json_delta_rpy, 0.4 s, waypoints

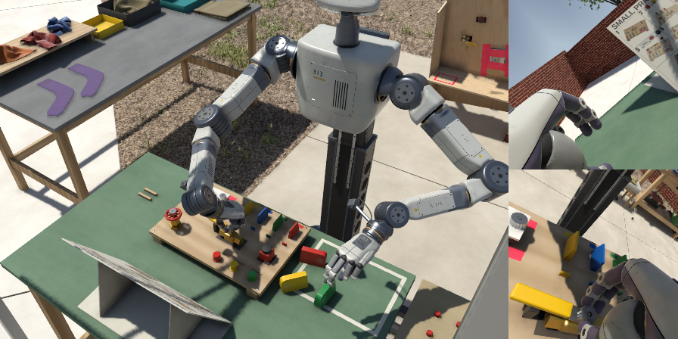R 552 -104 942, 0 -1 -100, -96 29 0, 15, tips 15 32 124, 24 62 125, 6 62 125, -10 40 63, -21 39 58. L 590 275 1007, 48 -12 -87, -84 21 -50, 41, tips 15 -19 124, 24 -75 126, 7 -74 125, -10 -40 66, -22 -39 60. Base. Camera 1294 532 2013, -61 -44 -65, -57 82 -3

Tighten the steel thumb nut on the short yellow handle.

{"right": {"position": {"x": -0.7, "y": -0.3, "z": -0.2}, "rotation": {"roll": 0.3, "pitch": -0.4, "yaw": -35.5}, "grip": 0.01, "thumb": {"thumb_x": 1.0, "thumb_y": 14.0, "thumb_z": -4.0}, "index": {"index_x": -1.0, "index_y": -7.9, "index_z": -2.8}, "middle": {"middle_x": -0.3, "middle_y": -7.9, "middle_z": -3.4}, "ring": {"ring_x": 0.1, "ring_y": 0.0, "ring_z": -4.5}, "little": {"little_x": 0.5, "little_y": 0.2, "little_z": -3.0}}, "left": {"position": {"x": -0.1, "y": -0.2, "z": -0.3}, "rotation": {"roll": 0.1, "pitch": 0.0, "yaw": -0.2}, "thumb": {"thumb_x": 0.1, "thumb_y": -0.5, "thumb_z": 0.0}, "ring": {"ring_x": -0.1, "ring_y": -0.1, "ring_z": -0.3}, "little": {"little_x": 0.3, "little_y": 0.0, "little_z": 0.0}}}
